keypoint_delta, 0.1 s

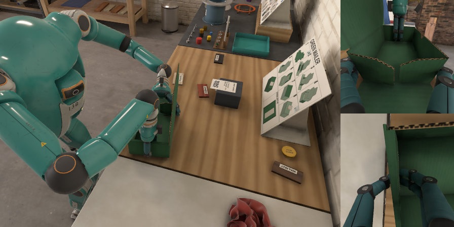R -65 708 533, -1 100 -5, 12 5 99, 9, tips 0 -14 145, 12 12 145, -12 12 145. L -42 705 740, -10 22 -97, -99 0 10, 126, tips 0 87 138, 12 -88 138, -12 -85 140. Base. Camera 742, 1 70 72, 100 -1 0

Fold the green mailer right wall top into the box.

R500476492499503495505497541t500484499i500515501m500515501 L500500499500500501500500501t500497502i500504502m500504502 B500500500
